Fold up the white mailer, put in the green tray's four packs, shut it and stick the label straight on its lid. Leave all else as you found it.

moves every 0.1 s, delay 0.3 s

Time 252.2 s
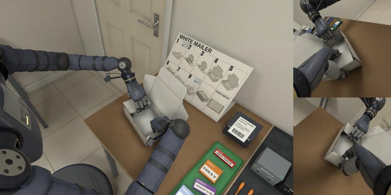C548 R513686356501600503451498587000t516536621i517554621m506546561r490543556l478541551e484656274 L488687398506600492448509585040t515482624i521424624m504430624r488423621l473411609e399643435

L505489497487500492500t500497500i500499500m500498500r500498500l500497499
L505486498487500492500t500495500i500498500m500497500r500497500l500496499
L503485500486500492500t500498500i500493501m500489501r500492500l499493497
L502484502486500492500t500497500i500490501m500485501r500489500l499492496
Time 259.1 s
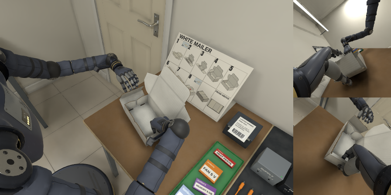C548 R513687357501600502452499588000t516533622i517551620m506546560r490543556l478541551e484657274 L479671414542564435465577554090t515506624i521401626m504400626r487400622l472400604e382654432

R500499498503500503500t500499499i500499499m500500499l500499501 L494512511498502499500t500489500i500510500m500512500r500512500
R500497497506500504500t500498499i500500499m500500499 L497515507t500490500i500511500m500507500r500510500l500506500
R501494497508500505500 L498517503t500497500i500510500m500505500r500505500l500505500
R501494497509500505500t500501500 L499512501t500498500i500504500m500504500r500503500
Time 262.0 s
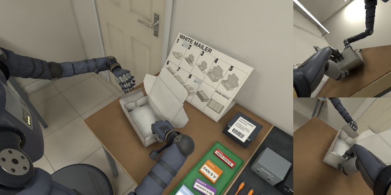C548 R512685355490597523456475586000t515535623i517553622m506547566r490540562l479540556e479660268 L475679419541560432469580552044t515482624i521424625m504423625r487423622l472421609e384655430

Rl500500498 L510496485e501501499
L510497486
Rm500499499r500501498l500501498 L510499486
L509500487
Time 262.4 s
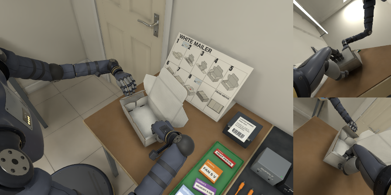C548 R511685355490597523456475586000t515536623i517554623m506548565r490540559l479540553e479660268 L478679412540560431470580552044t515482624i521424625m504423625r487423622l472421609e385656429

L509500487501500501500
Rm500498499r499501499l500501499 L510500486503500502500
L511499485506500504500
L511497484509500505500
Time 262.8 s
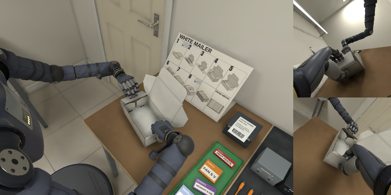C548 R511685355490597523456475586000t515536622i517554623m506548565r491541557l479541552e479660268 L480678407540560431470580552044t515482624i521424625m504423625r487423622l472421609e386657427

Rr500502499 L511497485511500506500
L510498486512500507500
L509500489510500507500
L507503492508500505500e503492507
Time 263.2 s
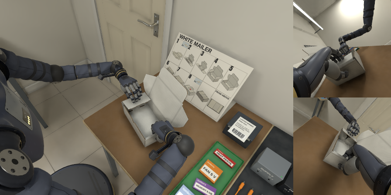C548 R511685355490597523456475586000t515536622i517554623m506547564r490542556l478542551e479660268 L484678401536570438465572560045t515483625i521424625m504423625r487423622l472421609e387657427

L505503496505500503500
hold
L502501499t500496499
hold
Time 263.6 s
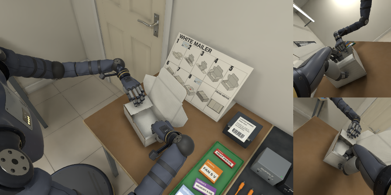C548 R511685355490597523456475586000t515536622i517554623m506547564r490543556l478542551e479660268 L486678397529581449459559570047t515485625i521424625m504423625r487423622l472421609e388653431

L502502499500500500500t499495499
L503502498506500503500
L505503496512500507500t499495500
L506503495515500509500t500495500
L505504494516500510500t500494500
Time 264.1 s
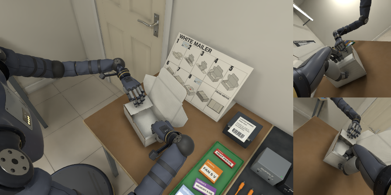C548 R511685355490597523456475586000t515536622i517554623m506547564r490543556l478542551e479660268 L486678397529582451459557571046t515485624i521424625m504423625r487423622l472421609e389652431

L505504494516501510500t500494500i500501500r500506500l500505500
L505505495516501510500t500492499i500503500m500501500
L504506496515500509500
L503507498515500509500t500490499i500503500m500502500
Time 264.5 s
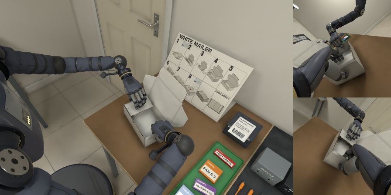C548 R511685355490597523456475586000t515536622i517554623m506547564r490543556l478542551e479660268 L487680396519593468453537580046t515485624i521424625m504423625r487423622l472421609e392648434

L502508500514500508500t500489499
L502508500512500508500t501488499i500504500m500503500r500501500l500502500
L502508500512500507500t501488498i500505499m500503499r500502500l500503500
L502508501512500507500t501487498i500506499m500504500r500503500l500503500
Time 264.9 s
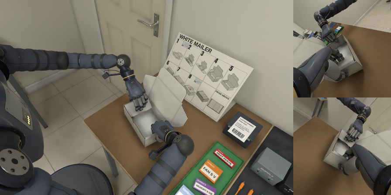C548 R511685355490597523456475586000t515536622i517554623m506547564r490543556l478542551e479660268 L487682396504600493450508586041t515482624i521427625m504425625r487429622l472426609e400641436

L501508501511500507500t500487498i500506499m500504500r500503500l500503500
L501507501510500507500t500487498i500506499
L501505501t501487497i500506499m500504499r500503500l500503500
L501503500502501502500t501486497i500507499m500504499r500503500l500503500
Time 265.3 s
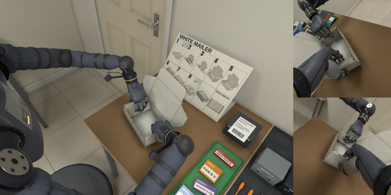C548 R511685355490597523456475586000t515536622i517554623m506547564r490543556l478542551e479660268 L487685397495599510450488586031t516476623i521431624m504429624r487431622l472429609e405638435

Lt501486496m500504499r500503500l500503500
Lt501485497i500507499m500503500r500503500l500503500
Lt501484496i499507499m500503500l500503500
Lt501482495i499507498m500503500r500502500
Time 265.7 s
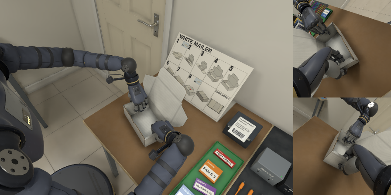C548 R511685355490597523456475586000t515536622i517554623m506547564r490543556l478542551e479660268 L486686398490598518451479585021t515471623i521436624m504433624r487434622l472432609e407637435

Lt502480494i500507498m500504500r500503500l501503500
Lt502479493i500507498m500504499r500503500l501503500
Lt502481493r500503500
Lt501487496i500503499m500501500l500502500
